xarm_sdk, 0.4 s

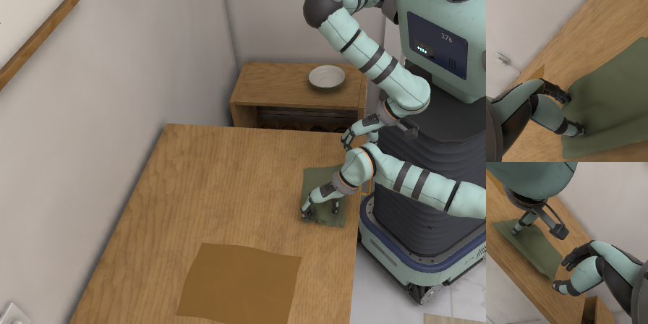R 401 28 95, 10 -7 -99, 79 -60 12, 29, tips 12 19 104, 18 60 105, 3 61 105. L 562 79 13, 1 -1 -100, -90 44 -1, 51, tips 12 -8 106, 17 -68 106, 4 -75 105. Camera 1005 678 1004, -27 -64 -72, -84 52 -14
right.set_servo_cartesian([401.4, 28.5, 94.9, 173.2, -0.2, 52.5])
right.set_gripper_position(308)
right.move_thumb(12.3, 18.6, 104.4)
right.move_index(18.1, 60.3, 105.3)
right.move_middle(3.3, 60.6, 105.5)
left.set_servo_cartesian([561.6, 78.7, 13.3, -179.3, 0.0, -115.9])
left.set_gripper_position(535)
left.move_thumb(12.2, -7.9, 105.8)
left.move_index(17.1, -67.7, 106.1)
left.move_middle(3.5, -74.8, 105.1)

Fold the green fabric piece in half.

right.set_servo_cartesian([403.1, 28.2, 94.1, 173.3, -0.1, 52.5])
right.set_gripper_position(311)
right.move_thumb(12.5, 18.3, 104.5)
right.move_index(18.0, 60.3, 105.3)
right.move_middle(3.3, 60.7, 105.5)
left.set_servo_cartesian([560.8, 82.5, 38.7, -178.4, 0.0, -115.9])
left.set_gripper_position(375)
left.move_thumb(12.9, -17.1, 104.3)
left.move_index(17.2, -61.8, 104.8)
left.move_middle(3.5, -66.0, 105.1)
